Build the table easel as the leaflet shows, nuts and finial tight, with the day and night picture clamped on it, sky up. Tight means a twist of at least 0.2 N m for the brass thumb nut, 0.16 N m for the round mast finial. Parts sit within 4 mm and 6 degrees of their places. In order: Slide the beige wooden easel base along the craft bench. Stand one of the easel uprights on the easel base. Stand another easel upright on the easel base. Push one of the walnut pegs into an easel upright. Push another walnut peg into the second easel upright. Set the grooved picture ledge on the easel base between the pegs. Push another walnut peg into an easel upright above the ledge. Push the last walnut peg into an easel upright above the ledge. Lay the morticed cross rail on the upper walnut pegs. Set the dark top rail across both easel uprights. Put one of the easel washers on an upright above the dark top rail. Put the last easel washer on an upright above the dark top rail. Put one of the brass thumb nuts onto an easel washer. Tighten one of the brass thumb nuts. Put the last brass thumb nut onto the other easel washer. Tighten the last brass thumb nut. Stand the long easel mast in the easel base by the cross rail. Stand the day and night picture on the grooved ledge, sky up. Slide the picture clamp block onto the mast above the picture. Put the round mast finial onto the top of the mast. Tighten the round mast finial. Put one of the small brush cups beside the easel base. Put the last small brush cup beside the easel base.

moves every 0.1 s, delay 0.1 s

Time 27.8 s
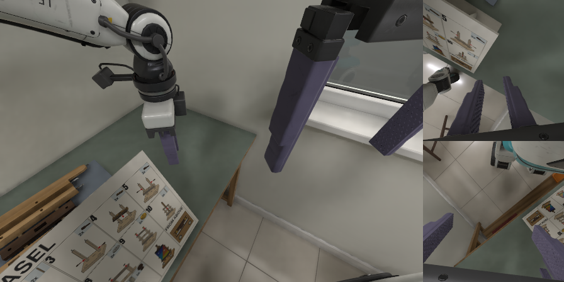C546 R534545283500600500402500483128e599513297 L476591319500600500485500599032e425493273 E490546

E558481
E591470
E619461
E637456
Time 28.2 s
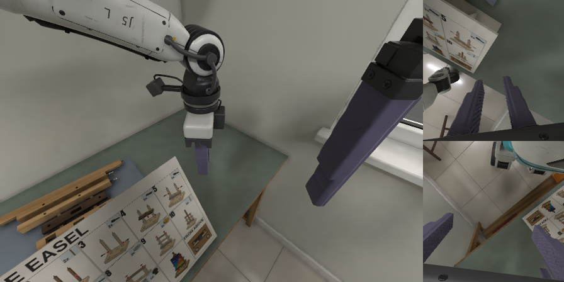C541 R547547271500600500400500510128e613515267 L501592322500600500512500599032e439495291 E506541

E643454
E637456
E618461
E590471
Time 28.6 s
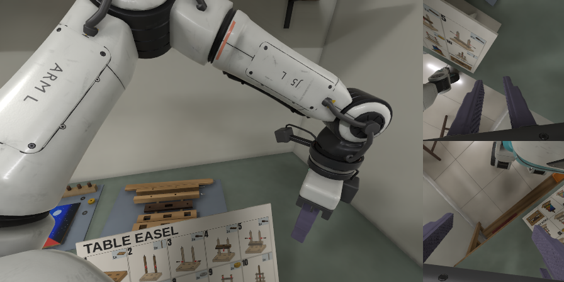C530 R562551237500600500424500565128e614519195 L553596304500600500567500575032e485499314 E540530

E555482
hold
hold
hold
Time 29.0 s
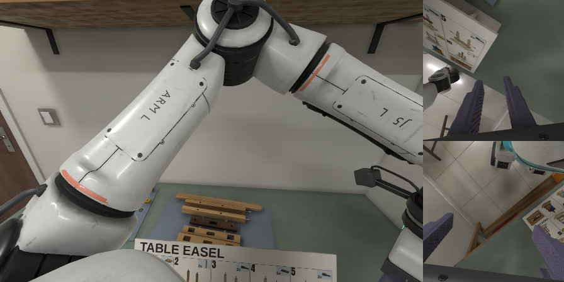C525 R562553221500600500442500582128e602521168 L570598289500600500583500556032e506500315 E555525

hold
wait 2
L494489510498506501500
L487477521496514503500
L481468531494520504500
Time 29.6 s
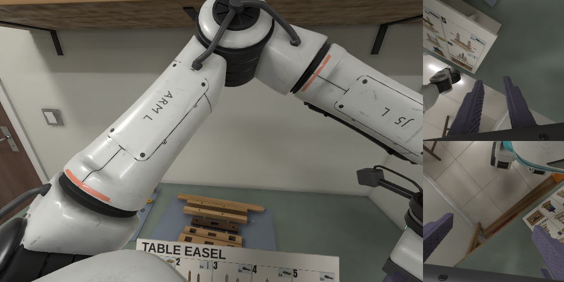C525 R562553221500600500443500582128e601521168 L569596290499600499585501552032e505500317 E555525

L477464538493524505500
L475466543493526505500
L473472545493528506500
L471481548492530507500
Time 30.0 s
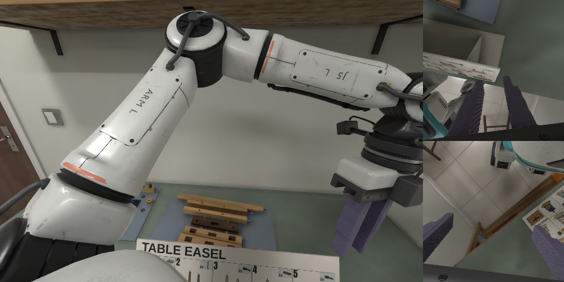C525 R562553221500600500443500582128e602521168 L560581306492599491598510520032e493503329 E555525

L470489550491532507500
L469498551491532507500
L469505551492532506500e494516513
L469511552493531506500e497515511
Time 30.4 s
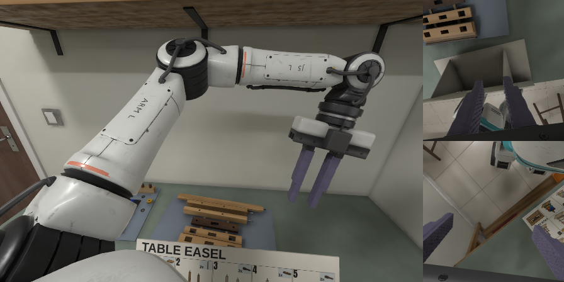C525 R562553221500600500443500582128e602521168 L547576327477596485594518471032e487510338 E555525

L470515552493531507500e499518510
L471520551492531507500e501519509
L471524550492530506500
L472529549493529506500
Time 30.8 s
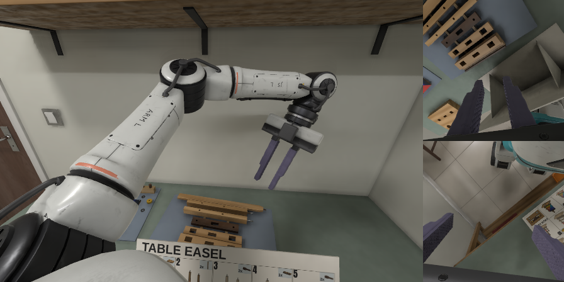C525 R562553221500600500443500582128e602521168 L533582350462591487569519430032e486518343 E555525

L474533548494529506500
L476538545494527505500
L478543542494525504500
L480547539495523504500
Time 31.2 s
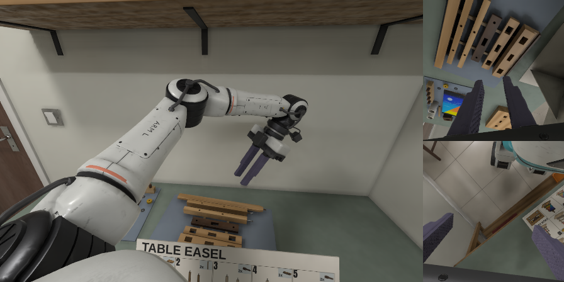C525 R562553221500600500443500582128e602521168 L522596370450587495532513406032e486528346 E555525

L482550537496521504500
L483553534496520504500
L484553532496519503500
L483552529497517502500
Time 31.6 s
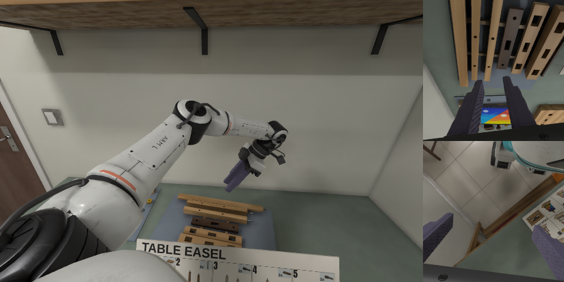C525 R562553221500600500443500582128e602521168 L513617386445583504500505400032e487540349 E555525

Re500500499 L482548525498514502500e496533503
L484538517499509501500e494528503
L487527509
L493514503
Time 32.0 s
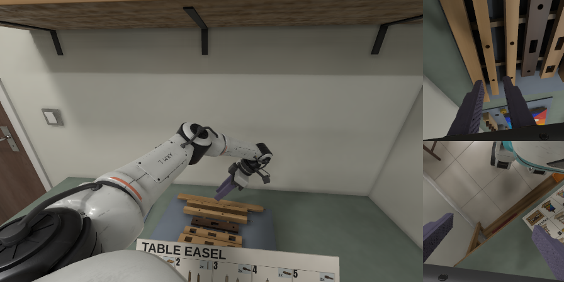C525 R562553221500600500443500582128e602521167 L505637396443582511480499402032e487553349 E555525

hold
hold
hold
hold
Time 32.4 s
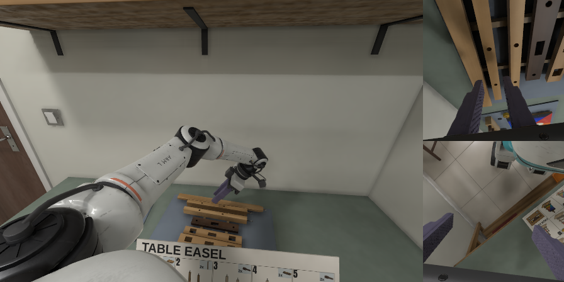C525 R562553221500600500443500582128e602521168 L503641397444582512480500402032e485554350 E555525

L500500500
L499501500
L498503500
L497504500499501500500
L497505500
L497505500
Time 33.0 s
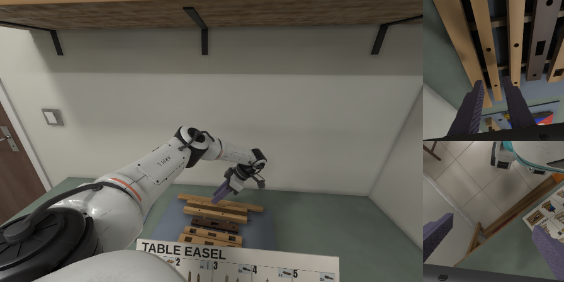C525 R562553221500600500443500582128e602521168 L502642397444582512479500402032e485555350 E555525

L496504501
L496504501
L497504501
L497504500
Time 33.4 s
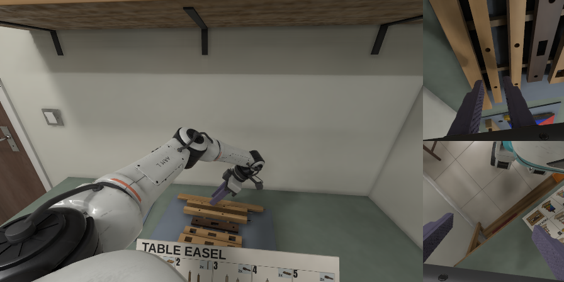C525 R562553221500600500443500582128e602521168 L501644397444582512479499402032e484555350 E555525

L497504500
L497504501
L497504501
L498505500
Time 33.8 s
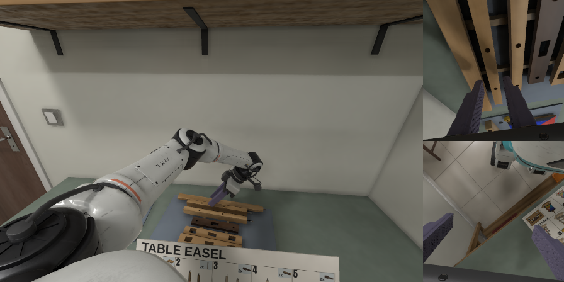C525 R562553221500600500443500582128e602521168 L499646398444582512479499402032e483556350 E555525

L498504500
L498504501
L497504501
L497504501
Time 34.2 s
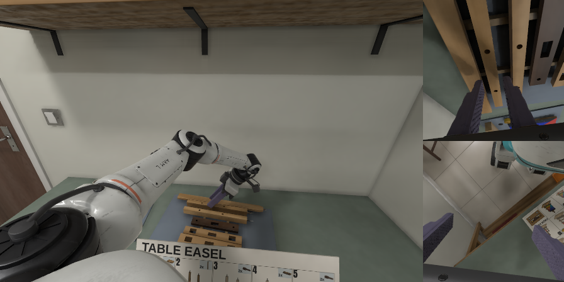C525 R562553221500600500443500582128e602521168 L498648398444582512479499402032e483557350 E555525

L497504501
L497504500
L497504500
L497505501
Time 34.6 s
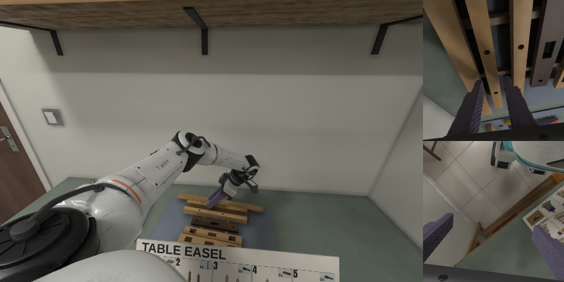C525 R562553221500600500443500582128e602521168 L497650398444582512479499402032e482558350 E555525

L497505501
hold
L499501500
hold
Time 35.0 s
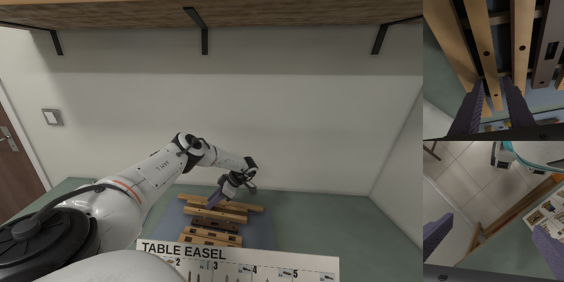C525 R562553221500600500443500582128e602521168 L496651398444582512479499402032e482559350 E555525

hold
hold
L500500500500500500468
hold
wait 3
